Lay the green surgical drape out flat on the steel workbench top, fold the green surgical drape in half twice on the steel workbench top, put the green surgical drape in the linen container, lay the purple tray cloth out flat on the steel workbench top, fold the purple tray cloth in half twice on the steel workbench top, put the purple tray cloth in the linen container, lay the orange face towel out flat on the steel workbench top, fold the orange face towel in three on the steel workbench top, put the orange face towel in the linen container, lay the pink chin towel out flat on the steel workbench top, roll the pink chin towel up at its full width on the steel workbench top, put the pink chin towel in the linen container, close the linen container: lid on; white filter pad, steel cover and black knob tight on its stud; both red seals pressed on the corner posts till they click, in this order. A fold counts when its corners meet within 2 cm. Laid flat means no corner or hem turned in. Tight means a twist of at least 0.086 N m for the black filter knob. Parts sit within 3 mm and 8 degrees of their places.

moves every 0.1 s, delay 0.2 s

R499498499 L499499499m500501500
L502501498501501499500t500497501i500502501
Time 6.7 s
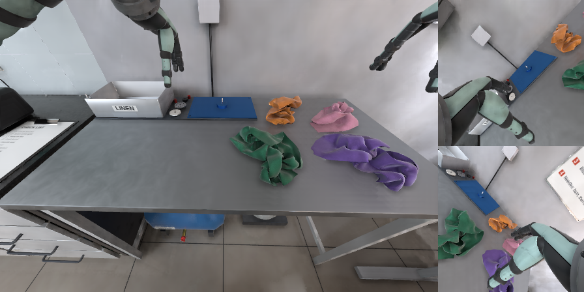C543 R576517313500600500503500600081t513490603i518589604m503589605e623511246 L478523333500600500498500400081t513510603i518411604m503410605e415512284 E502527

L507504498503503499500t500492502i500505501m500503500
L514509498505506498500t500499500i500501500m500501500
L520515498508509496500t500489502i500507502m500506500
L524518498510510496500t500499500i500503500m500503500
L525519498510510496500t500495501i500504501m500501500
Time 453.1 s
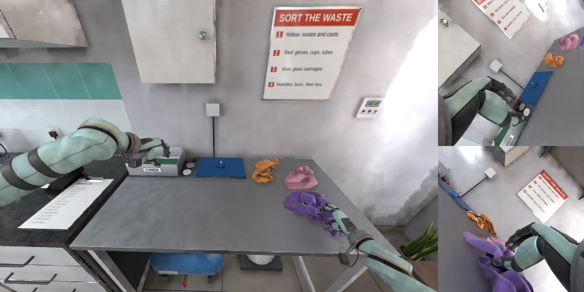C529 R608630343495573568495432573023t513522604i518557605m504558605e622605224 L453569351511596526461529412030t513482605i518439605m503440605e382557278 E501527

hold
R498502500
R496506502501501500500
R495509505502502500500
R494512507502503500500
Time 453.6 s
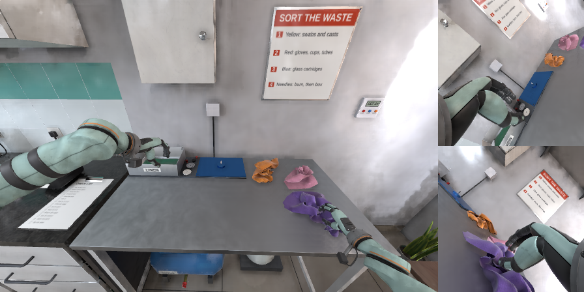C529 R608630344495573568495432573024t513521604i518558605m504558605e621605225 L453569351511596526461529412030t513482605i518439605m503440605e382557279 E501527

R495510507501503500500
R497506508501502500500
R498503508
R499501507
R500500507
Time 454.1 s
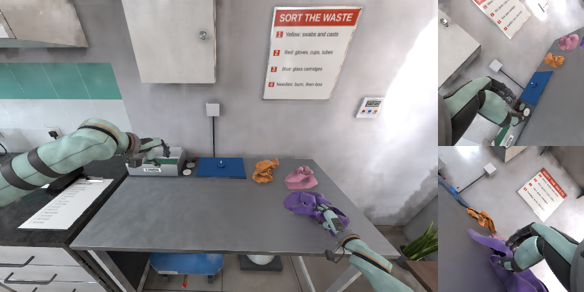C529 R606636349497571570499430571024t513521604i518558605m504558605e614613228 L453569351511596526461529412030t513482605i518439605m503440605e382556278 E501527

R500500506i500499500m500499500
R499499507
R500497507499501500500t500503500i500497500m500497500
R500496505498501500500t500505499i500497499m500499499
R500495503498500500500t501512497i499493498m500497498
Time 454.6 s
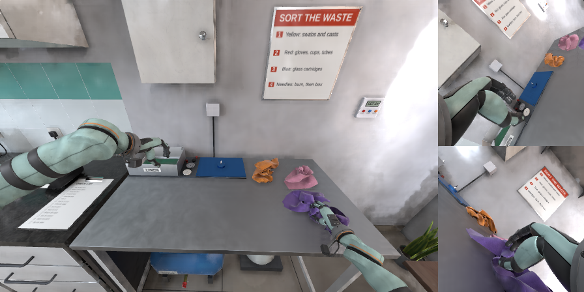C529 R606636353498572570499430572023t513521605i518557605m504557605e613614233 L453569351511596526461529412030t513482605i518439605m503440605e382556278 E501527

R500497500t501517495i499490497m500495498
R500500497t501512497i500493498m500496499
R500502495t499496502i500501501m500498501
R500502495t499494504i501502503m500498502
Rt499495503
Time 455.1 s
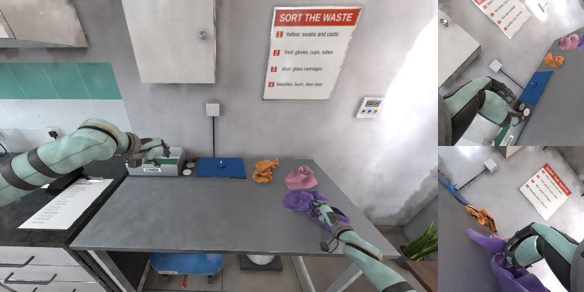C529 R606636354498573568499432573002t514535601i517548603m504552604e614613234 L453569351511596526461529412030t513482605i518439605m503440605e382556278 E501527

Rt500501501i500497501m500496501
Rt500505500i500494500m500495500
Ri500493500m500494500
Rt500505500i500493499m500494499
Rt500504500i500493498m500494499
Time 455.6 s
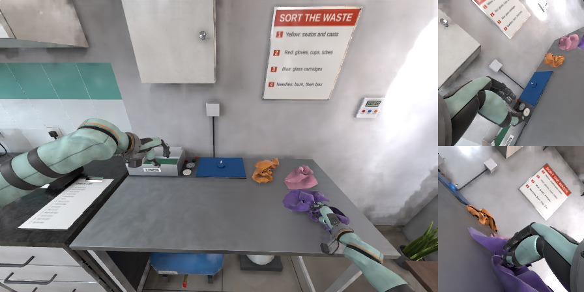C529 R606637353498573568499432573002t513533604i518547606m504548606e614613233 L453569351511596526461529412030t513482605i518439605m503440605e382556278 E501527

Rt500505500i500494498m500494500
Rt500506500m500495500
Rt500507499i499499500m500498499
Rt501512496i498494498m500496497
Rt502521493i498488495m501492496
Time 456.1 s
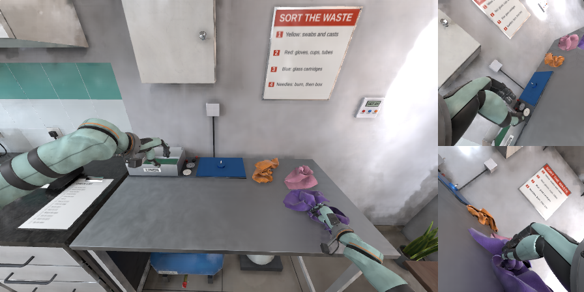C529 R606637353498573568499432573000t513534606i519542605m503543607e614613233 L453569351511596526461529412030t513482605i518439605m503440605e382556278 E501527

Rt502523491i498485493m501490495
hold
Rt502523491m501490495
Ri497487494
hold
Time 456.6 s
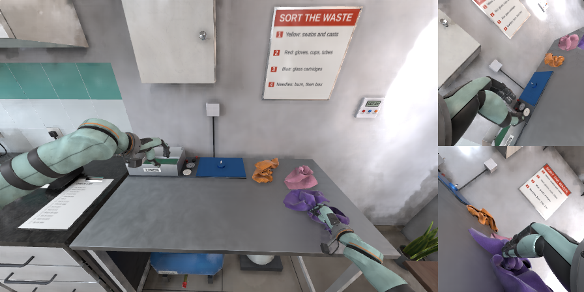C529 R606637353498573568499432573000t513537605i519541605m503543606e614613233 L453569351511596526461529412030t513482605i518439605m503440605e382556278 E501527

R500499498
hold
hold
hold
R498493499499500500500
R497487499498499500500
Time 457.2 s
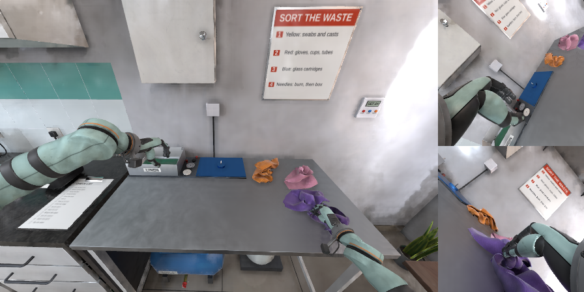C529 R606637353498573568499432573000t512537605i518541605m505539605e614613233 L453569351511596526461529412030t513482605i518439605m503440605e382556278 E501527

R495480499497498499500
R494474498495498499500
R494471498494498500500
R494471498495498500500
R493471498495498500500t501500499i500501500m498502500
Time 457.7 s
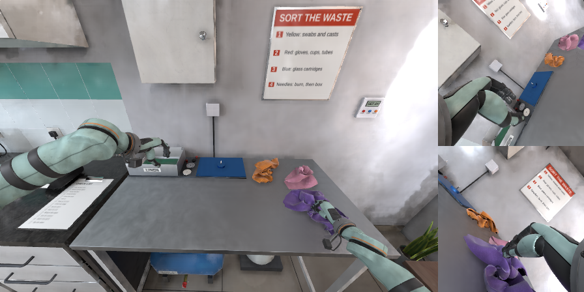C529 R604629353497576564497436576000t512537605i518541605m505539605e620607234 L453569351511596526461529412030t513482605i518439605m503440605e382556278 E501527

R493472497495498500500
R495478498496499500500t501500499
R497484499498499499500t501509497i499494498m500498499
R498491499t502513495i498491497m500497498
R499497499500500500500t502513495
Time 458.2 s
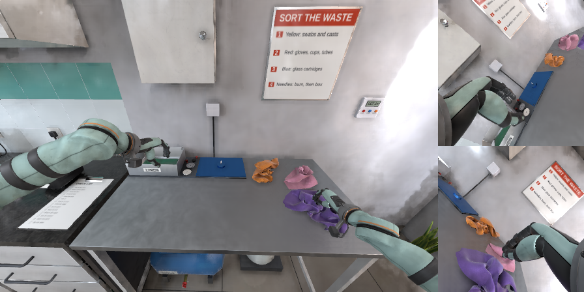C529 R600615352496582556494443582000t512536605i518543606m504541605e630592238 L453569351511596526461529412030t513482605i518439605m503440605e382556278 E501527

Rt502506498i499495498m500499499
Rt502505498
R500498499
hold
Rt503509497i500496498m500498499
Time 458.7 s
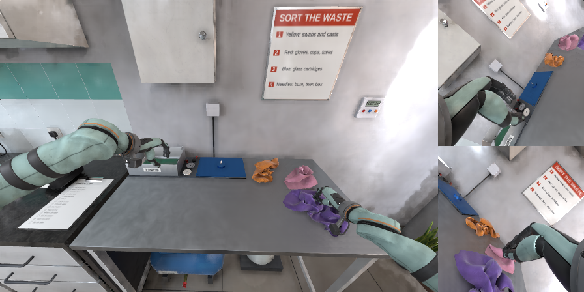C529 R600614352496583556494444582000t511537604i517541605m504541605e630591238 L453569351511596526461529412030t513482605i518439605m503440605e382556278 E501527

Rt503510497i500495498
hold
Rt502508498i499497499
Rt502503499i499500500m500500501
hold
Rt502505498i500498499m500499500
Rt502505498m500499499
Rt502506498i500497499
Rt502509498i500496499m500499499
Rt503511497i499495498m500498499
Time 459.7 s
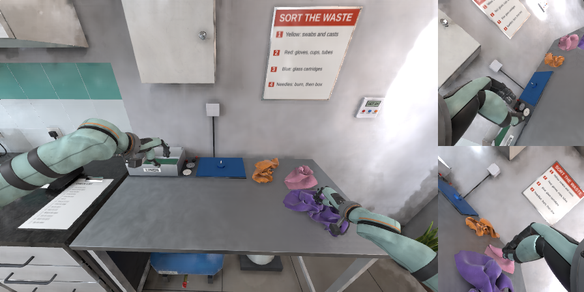C529 R600614352496583556494444582000t511536604i518540605m503541605e630591238 L453569351511596526461529412030t513482605i518439605m503440605e382556278 E501527

Rt502509497i499496498
Rt502504499i499497499m500499500
Rt502507497i499495498m501498499
Rt502508497i499494498
Rt502507498i500495498
Rt502509496i500493497
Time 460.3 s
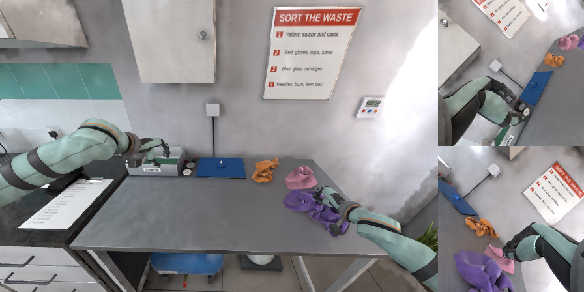C529 R600614352496583556494444582000t511537604i517542606m503541605e630591238 L453569351511596526461529412030t513482605i518439605m503440605e382556278 E501527

Rt502505498i500496498m500499499
Rt502504499i500498500
Rt502506498i499498499
Rt503509497i499496498m500498499
Rt503512496i499493497m500497499
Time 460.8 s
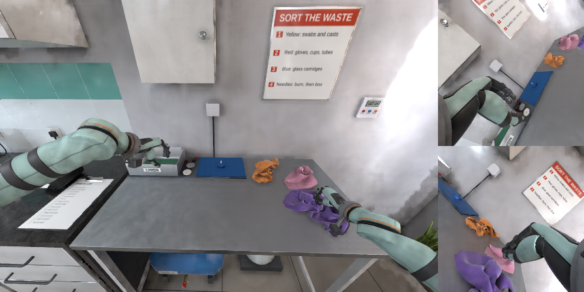C529 R600614352496583556494444582000t511536604i518542605m504541605e630591238 L453569351511596526461529412030t513482605i518439605m503440605e382556278 E501527

Rt503515494i499490496m500496498
hold
Rt502509496i498493497m500497498
Rt502506498i498495498m500498499
Rt503507498i499494498m500497499
Rt503511496i499491497m501496498
Rt503508497i499494497m501497498
